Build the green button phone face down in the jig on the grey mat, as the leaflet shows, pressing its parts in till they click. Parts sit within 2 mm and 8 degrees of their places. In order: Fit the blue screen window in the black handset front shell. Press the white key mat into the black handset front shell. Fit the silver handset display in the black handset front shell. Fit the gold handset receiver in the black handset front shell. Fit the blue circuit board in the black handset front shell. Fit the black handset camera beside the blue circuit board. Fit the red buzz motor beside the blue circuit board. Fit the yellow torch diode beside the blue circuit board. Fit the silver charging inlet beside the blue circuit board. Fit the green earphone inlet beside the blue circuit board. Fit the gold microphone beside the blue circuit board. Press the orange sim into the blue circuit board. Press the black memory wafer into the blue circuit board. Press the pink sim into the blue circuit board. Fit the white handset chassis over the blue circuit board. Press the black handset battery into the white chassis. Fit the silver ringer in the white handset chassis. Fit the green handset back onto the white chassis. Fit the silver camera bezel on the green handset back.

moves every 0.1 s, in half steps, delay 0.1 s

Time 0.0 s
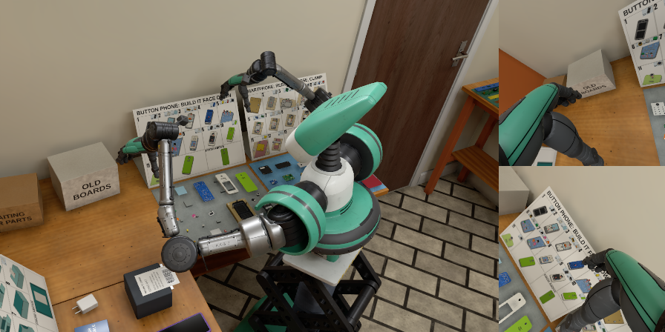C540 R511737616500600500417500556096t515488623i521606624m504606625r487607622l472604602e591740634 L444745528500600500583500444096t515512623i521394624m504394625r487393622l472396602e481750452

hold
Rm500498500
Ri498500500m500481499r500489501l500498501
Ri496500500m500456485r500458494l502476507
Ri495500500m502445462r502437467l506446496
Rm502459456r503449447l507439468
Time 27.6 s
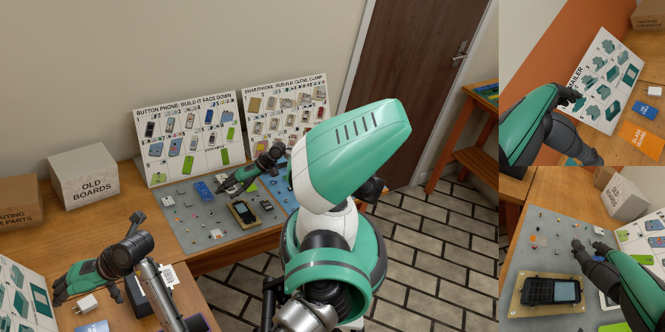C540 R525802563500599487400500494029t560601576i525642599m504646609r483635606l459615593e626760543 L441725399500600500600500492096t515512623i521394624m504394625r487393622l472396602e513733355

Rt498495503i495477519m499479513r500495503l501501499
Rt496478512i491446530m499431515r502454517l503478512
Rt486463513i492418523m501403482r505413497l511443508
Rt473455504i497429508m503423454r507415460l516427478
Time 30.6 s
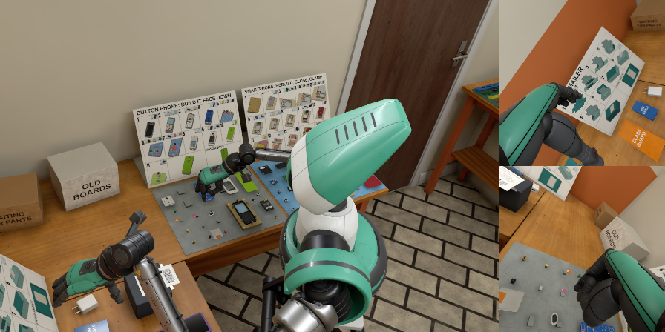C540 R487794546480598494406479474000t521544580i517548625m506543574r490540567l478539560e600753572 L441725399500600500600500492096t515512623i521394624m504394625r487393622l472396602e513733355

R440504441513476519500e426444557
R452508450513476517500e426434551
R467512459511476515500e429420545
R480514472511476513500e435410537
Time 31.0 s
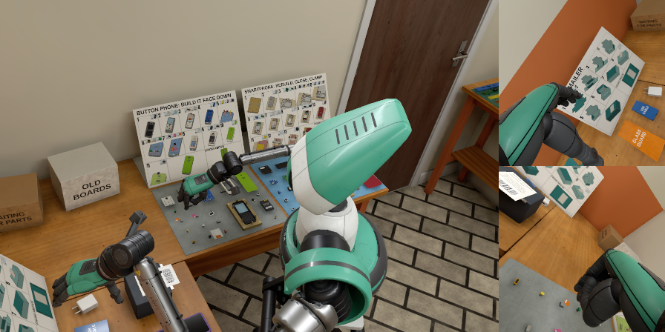C540 R475795535470595498415472456000t521544580i517548625m506543574r490540567l478539560e584740583 L441725399500600500600500492096t515512623i521394624m504394625r487393622l472396602e513733355

R495516486510478507500e438406528
R508514501504480502500e446396520
R521512514500484496500
R532510526497488490500
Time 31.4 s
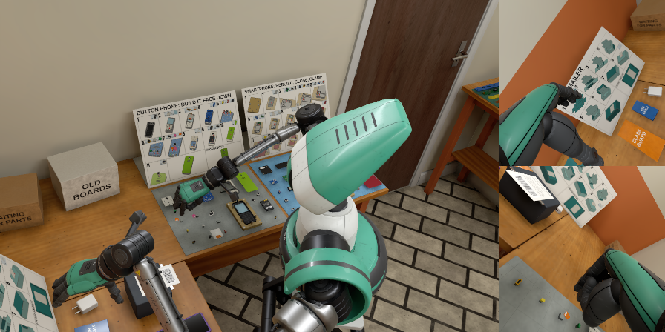C540 R475798533466594498424471442000t521544580i517548625m506543574r490540567l478539560e573719587 L441726399500600500600500492096t515512623i521394624m504394625r487393622l472396602e513733355

R539502537495492486500
R547496546493494483500e473390484
R550490554493498479500e480396476
R554482560496502478500
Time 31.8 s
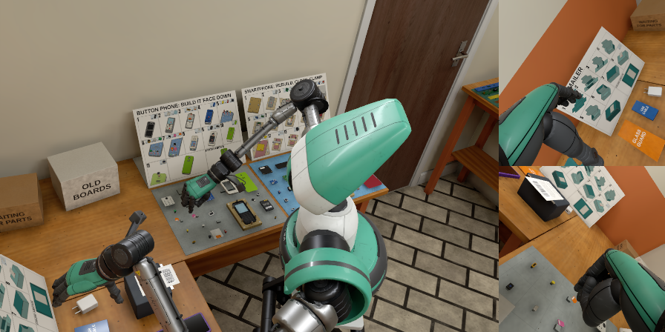C540 R484799541476597493424477439000t521544580i517548625m506543574r490540567l478539560e568698584 L441725399500600500600500492096t515512623i521394624m504394625r487393622l472396602e513733355

R556478562496504478500
R554470562498506478500e493418463
R550468560498508478500
R546466556497510480500
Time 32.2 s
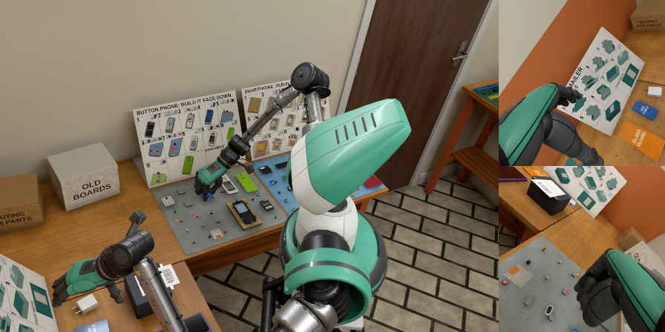C540 R494795552489599491420486442000t521544580i517548625m506543574r490540567l478539560e567684579 L441725399500600500600500492096t515512623i521394624m504394625r487393622l472396602e513733355

R542466551497510482500e497444464
R537466543499510484500e502456468
R532472534499508488500
R526478526501506490500
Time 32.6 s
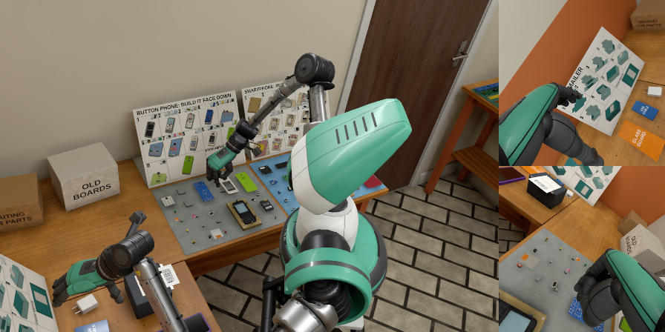C540 R504787564502599490414496449000t521544580i517548625m506543574r490540567l478539560e568671570 L441725399500600500600500492096t515512623i521394624m504394625r487393622l472396602e513733355

R519482519501504492500
R509490509
hold
hold
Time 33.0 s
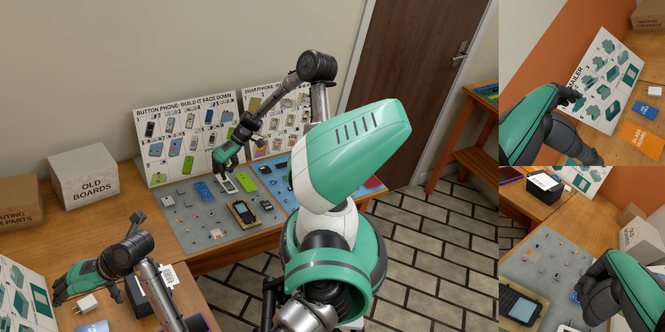C540 R507784567506599489413500451000t521544580i517548625m506543574r490540567l478539560e567668568 L441725399500600500600500492096t515512623i521394624m504394625r487393622l472396602e513733355

hold
R504502500500508502500
R508506501498518506500
R514512499497528510500
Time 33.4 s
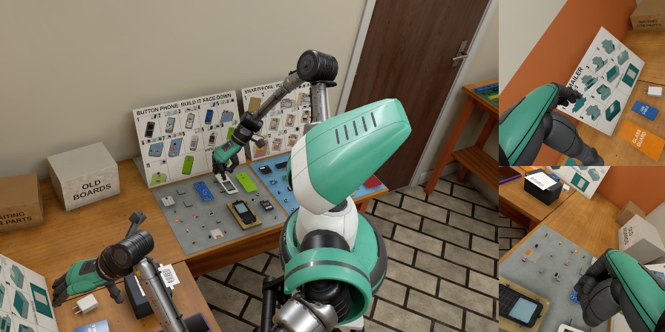C540 R508785567504599489410498456000t521544580i517548625m506543574r490540567l478539560e570669569 L441726399500600500600500492096t515512623i521394624m504394625r487393622l472396602e513733355

R520518499499532514500
R524522498499536514500
R524524498499536514500
R522522498501532512500
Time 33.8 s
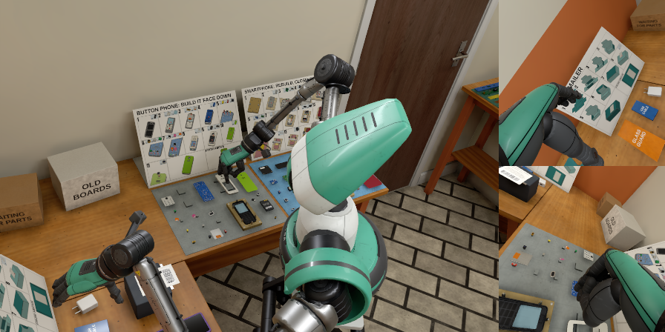C540 R511789567491599488403489479000t521544580i517548625m506543574r490540567l478539560e588677574 L442725399500600500600500492096t515512623i521394624m504394625r487393622l472396602e513733355

R520518495501528510500
R518516495501526508500
R516516495501524508500
R514514495501522508500
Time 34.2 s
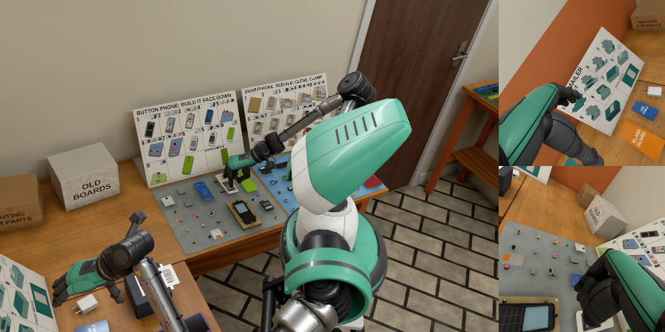C540 R515793566483598491402482498000t521544580i517548625m506543574r490540567l478539560e609693574 L441725399500600500600500492096t515512623i521394624m504394625r487393622l472396602e513733355

R514514495501522508500
R517518493503526508500e588604454
R521522493505532510500e587616434
R521524491505536512500e578616419
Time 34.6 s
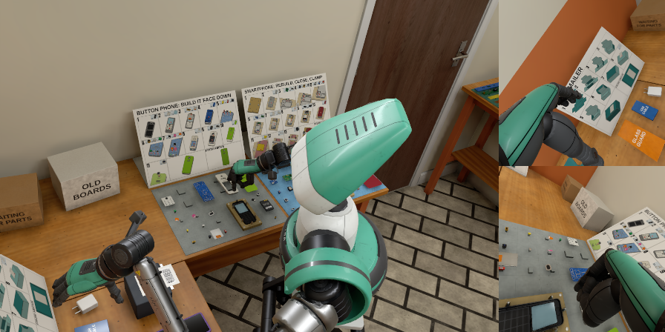C540 R518796566475597498404476515000t521544580i517548625m506543574r490540567l478539560e627714565 L441725399500600500600500492096t515512623i521394624m504394625r487393622l472396602e513733355

R521526489505536512500e556596422
R519526489505534510500e534556446
R519522491507532511500e514522473
R516522495507530509500e493496510
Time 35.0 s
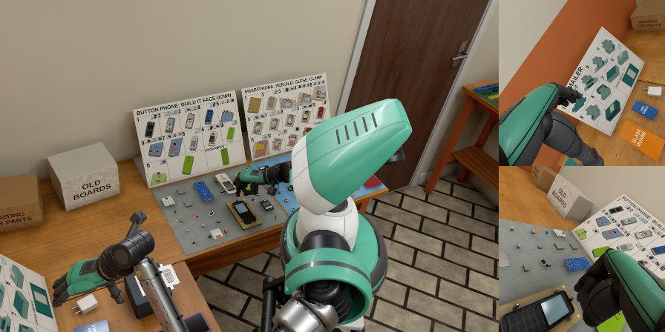C540 R522801564468594508413467537000t521544580i517548625m506543574r490540567l478539560e636728553 L442725399500600500600500492096t515512623i521394624m504394625r487393622l472396602e514732355

R516522499510528507500e453456571
R512518499510526507500e407428620
R509512493507526511500e370438627
R509514491509530511500e347470615
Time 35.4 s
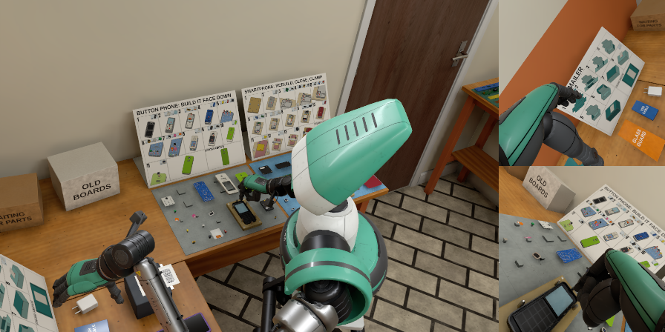C540 R525805564465592520424460551000t521544580i517548625m506543574r490540567l478539560e620717571 L442725399500600500600500492096t515512623i521394624m504394625r487393622l472396602e513733355

R511516491509532509500e339500592
R509520493510528505500e353526563
R504518496508522503500e383528540
R502512498
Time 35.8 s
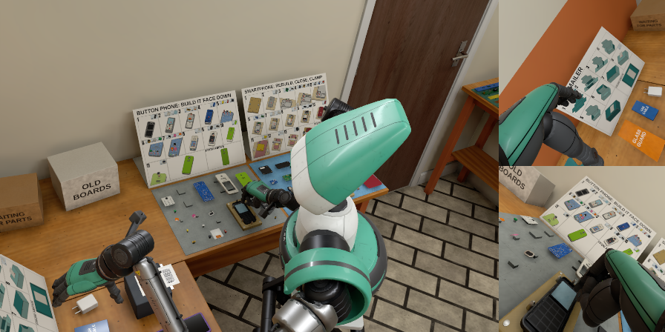C540 R527808563465588531437453563000t521544580i517548625m506543574r490540567l478539560e592720585 L441725399500600500600500492096t515512623i521394624m504394625r487393622l472396602e513733355

hold
hold
hold
R498504506
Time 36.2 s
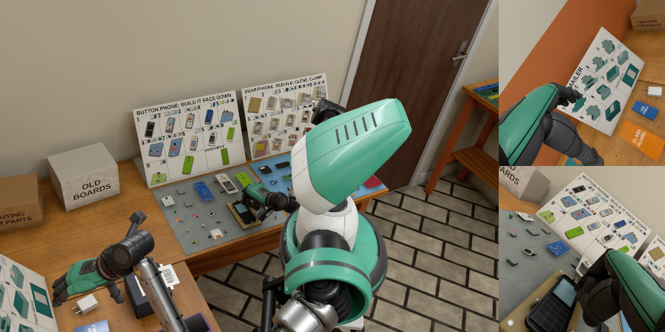C540 R527809563466588532438453563000t521544580i517548625m506543574r490540567l478539560e589720586 L442725399500600500600500492096t515512623i521394624m504394625r487393622l472396602e513733355

R497508510
R499508510
R500506504e486500505
R500504500502500498500
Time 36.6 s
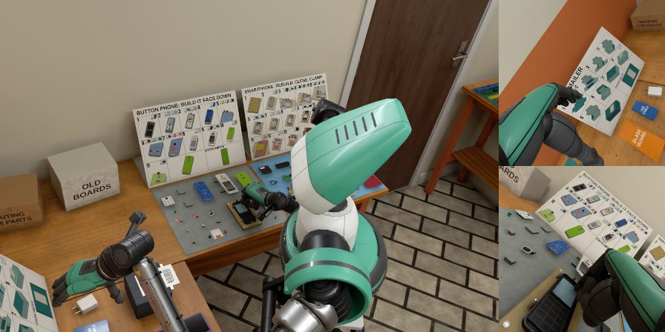C540 R527810564466588532438453563000t521544580i517548625m506543574r490540567l478539560e588720586 L442725399500600500600500492096t515512623i521394624m504394625r487393622l472396602e513733355

R502504498502502498500
hold
R502502500500504500500
hold
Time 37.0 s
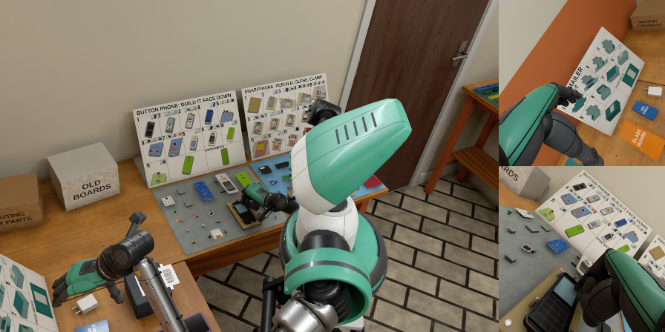C540 R527811564467588534439453564000t521544580i517549625m506543574r490540567l478539560e585721586 L441725399500600500600500492096t515512623i521394624m504394625r487393622l472396602e513733355

R502504502500500500500e492500503
R502504504500494500500e506490502
R500502502500490500500i500498500e510490501
R498502500500504500500e486504503
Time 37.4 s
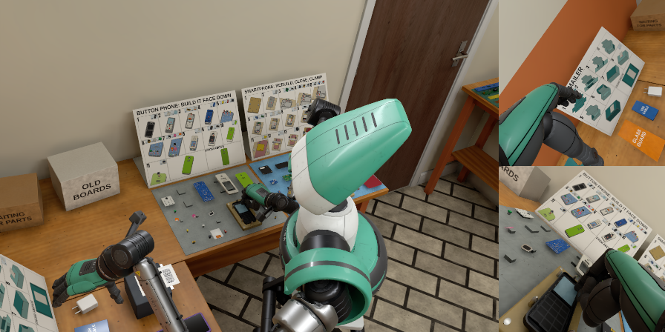C540 R527811564466588533437453562000t521544580i517549625m506543574r490540567l478539560e586720586 L441725399500600500600500492096t515512623i521394624m504394625r487393622l472396602e513733355

R496502498500518500500e462518503
R498502498500512498500
R502502498500494498500
R504502500500484500500e518482499 Le500500498
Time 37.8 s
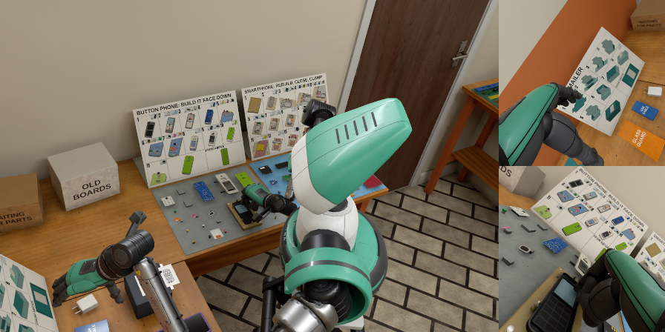C540 R527811564468588535441453566000t521544580i517547624m506543574r490540567l478539560e582722586 L441725399500600500600500492096t515512623i521394624m504394625r487393622l472396602e514733355

R504502502500484500500
R502496504500490500500
R498488502i500501500
R498486500
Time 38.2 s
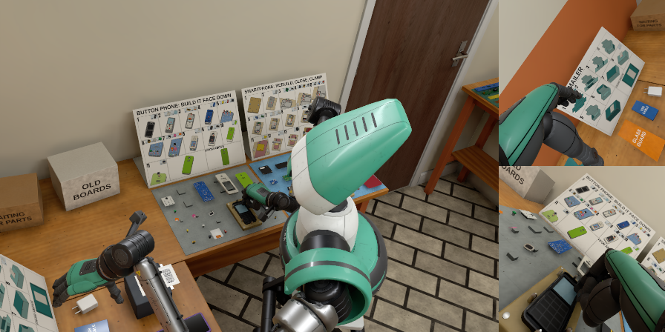C540 R527810564465588532435453560000t521544580i517546624m506543574r490540567l478539560e586718586 L442725399500600500600500492096t515512623i521394624m504394625r487393622l472396602e514732355

R500484500e504486500 Le500498500
R500478498500506500500
R498476498500510500500
R494482498
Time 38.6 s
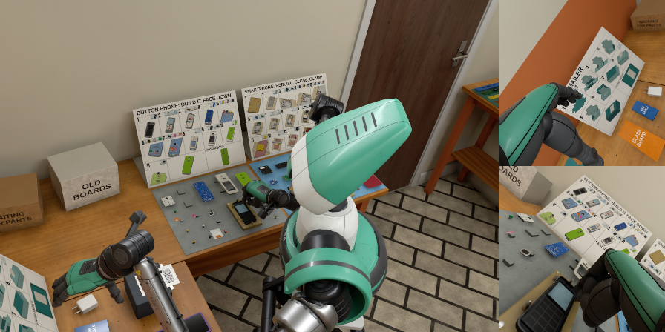C540 R527806564466588533438453563000t521544580i518546624m506543574r490540567l478539560e587716586 L442725399500600500600500492096t515512623i521394624m504394625r487393622l472396602e514732355

Ri500502501
hold
hold
hold
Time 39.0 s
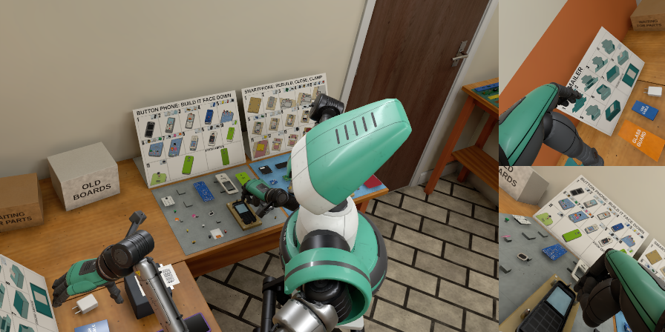C540 R526805564467588533438453563000t521544580i518547624m506543574r490540567l478539560e587716586 L442725399500600500600500492096t515512623i521394624m504394625r487393622l472396602e514732355

R500498500 L500498500
R500490500e502492500 L502490500e498498506
R500472500500500502500e504476500 L502474500e497486512
R484444503500502506500e488454503 L502456500e499470512
R496442500500500502500e480440503 L502444500e499458514
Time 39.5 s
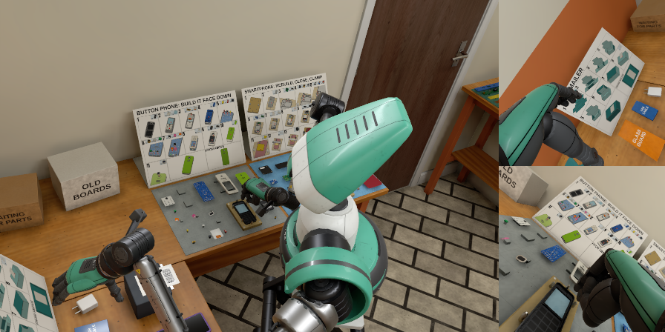C540 R526801564466588533439452563000t521544580i518547624m506543574r490540567l478539560e587711586 L442722399500600500600500492096t515512623i521394624m504394625r487393622l472396602e513729357

R510452497500500496500e484442503 L500446500e499456512
R510458499e494452502 L500454500e501460510
R502460500e498460500 L500462500e504464506
R500464500e500462500 L500464500e504464506
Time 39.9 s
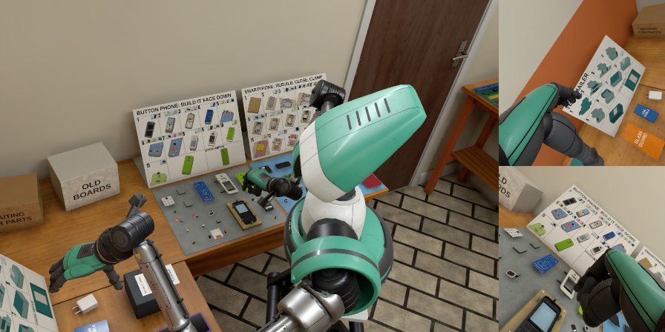C540 R526791564466588533439453563000t521544580i518548624m506543574r490540567l478539560e585700586 L442711399500600500600500492096t515512623i521394624m504394625r487393622l472396602e513721359

R502464498e500462500 L498464500e504464506
R500460500e500458500 L498460500e501462508
R500460500e498458500 L500462500e501464508
R500470500e496466502 L500472500e506472506
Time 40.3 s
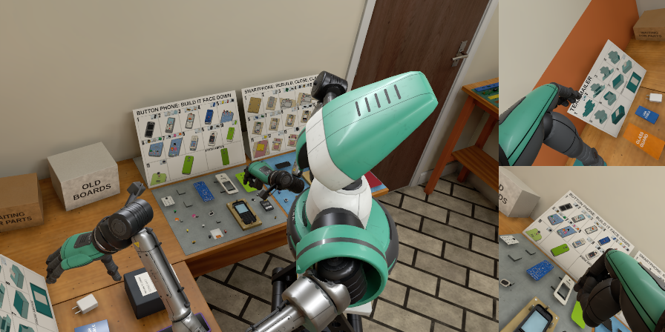C540 R526783564466588533439453563000t521544580i518548624m506543574r490540567l478539560e585692586 L442703399500600500600500492096t515512623i521394624m504394625r487393622l472396602e513713361

R500486500500500498500e496482502
Re496496500
hold
hold
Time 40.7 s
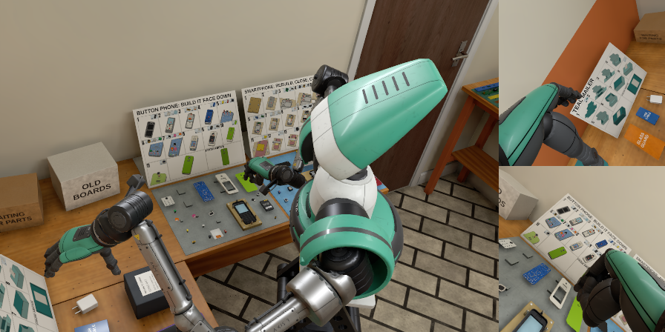C540 R527780564467588533438453563000t521544580i518548624m506543574r490540567l478539560e584690587 L442701399500600500600500492096t515512623i521394624m504394625r487393622l472396602e514711361

hold
hold
Rt500500506i499508502
Rt498494525i497526504
Rt496473542i497543503
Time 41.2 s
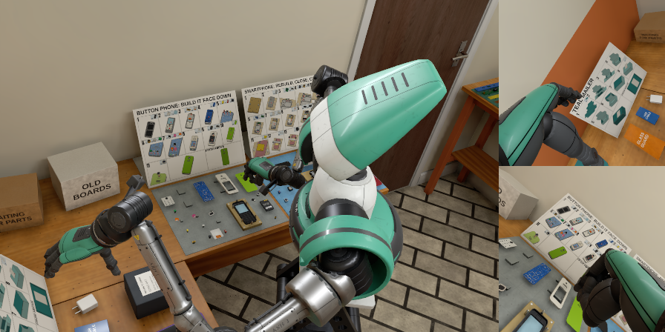C540 R526780564467588533438453563000t521544584i517550625m506543574r490540567l478539560e584690587 L442701399500600500600500492096t515512623i521394624m504394625r487393622l472396602e514711361

Rt494449536i498544500l501500500
Rt496453519i500537495
Rt498470502
Rt500487498
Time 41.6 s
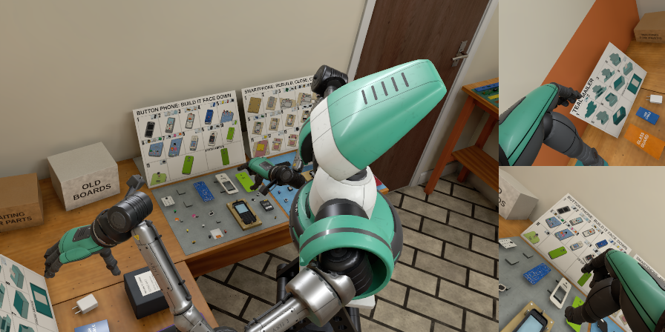C540 R526780564467588533438453563053t515501626i515594627m506543574r490540567l478539560e584690587 L442701399500600500600500492096t515512623i521394624m504394625r487393622l472396602e514711361

Ri500506498
Rt500497499
hold
hold
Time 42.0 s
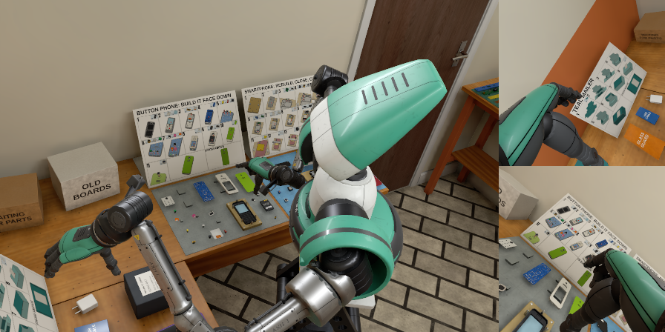C540 R526780564467588533438453563070t515488623i515603624m506543574r490540566l478539560e584690587 L442701399500600500600500492096t515512623i521394624m504394625r487393622l472396602e514711361

hold
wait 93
R494502500496492500500t500506501i500498500
R484504501494484498500t500512501i500493501
R468512504492474493500t500515501i500488501
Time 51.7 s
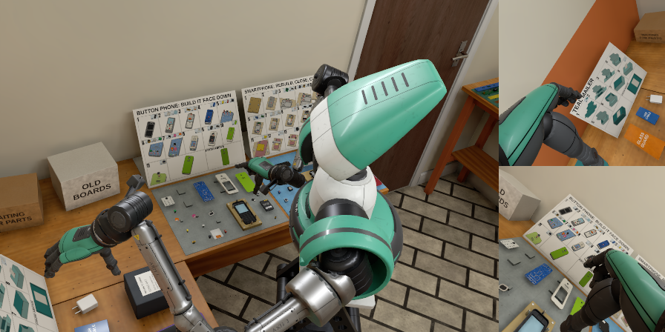C540 R525781564466589530435455561062t515494624i515598626m506543574r490540566l478539560e584688586 L442700399500600500600500492096t515512623i521394624m504394625r487393622l472396602e514711361

R452520504491466491500t500513496
R437526505489462491500t500512489
R429528505489462491500t501512483i500494490
R423528504491462489500t501509486i500491485
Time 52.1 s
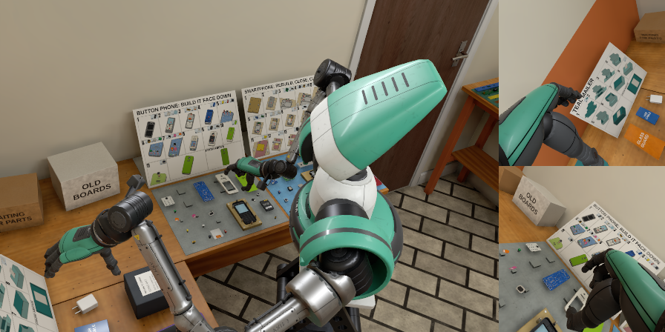C540 R513786564466593515419463545039t516512614i515588624m506543574r490540566l479539560e585685586 L442700399500600500600500492096t515512623i521394624m504394625r487393622l472396602e514711361

R424528502491462489500i501490483
R424528502491464489500t499501499i500495496
R424530502491464487500t500509498i500494500m500500498r500500498l500501498
R421530504493462487500t500501500i500497498m500501500r500500499l501500500
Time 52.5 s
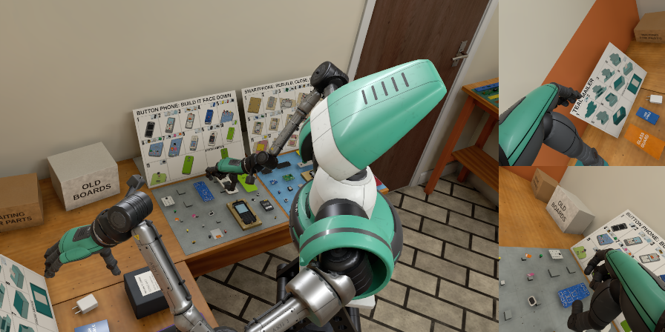C540 R498793564472596502407473524028t516518607i516578612m506543574r490540566l478539559e582690587 L442700399500600500600500492096t515512623i521394624m504394625r487393622l472396602e514711361

R424530502495462488500t500504499i500496497m500500499l501500499
R434526501495468490500t500507498i501492496m500500497r500501498l501500498
R442524502497472490500t500498500i500501498m500500501r500500501l500500501
R450522500497476492500r500500501
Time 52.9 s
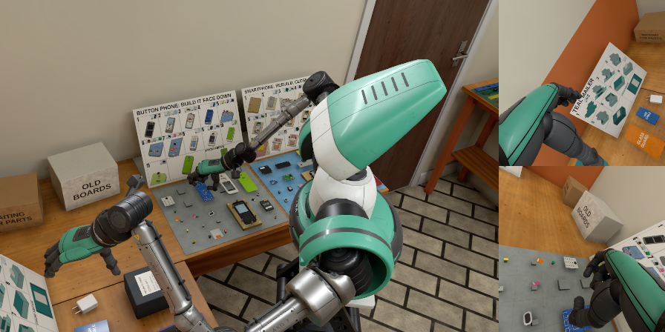C540 R484799564481598493402482502018t516524606i517571608m506543572r490540564l479539558e577699586 L441700399500600500600500492096t515512623i521394624m504394625r487393622l472396602e514711361

R458516499498480494500l500500502
R468510500498486496500
R474510496498488496500
R476510496500488496500
